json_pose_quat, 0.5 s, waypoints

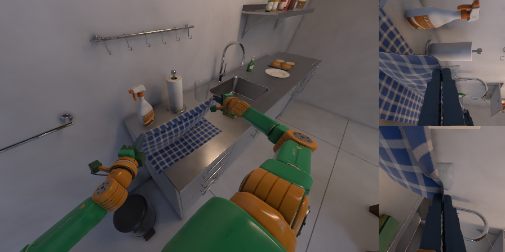R 457 -558 1128, 84 -42 -34, 29 -18 94, 2. L 465 -131 1127, 72 -63 -28, 21 -19 96, 2. Head -42 45. Camera 114 -58 1503, 52 -47 -71, -67 -74 0
{"right": {"position": [0.457, -0.558, 1.128], "rotation": [0.484, 0.704, 0.418, 0.309], "gripper": 0.002}, "left": {"position": [0.465, -0.131, 1.127], "rotation": [0.545, 0.729, 0.330, 0.250], "gripper": 0.002}, "head": [-0.735, 0.785]}

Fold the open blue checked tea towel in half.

{"right": {"position": [0.522, -0.553, 1.231], "rotation": [0.541, 0.674, 0.381, 0.329]}, "left": {"position": [0.526, -0.131, 1.229], "rotation": [0.590, 0.678, 0.342, 0.274], "gripper": 0.003}, "head": [-0.732, 0.784]}
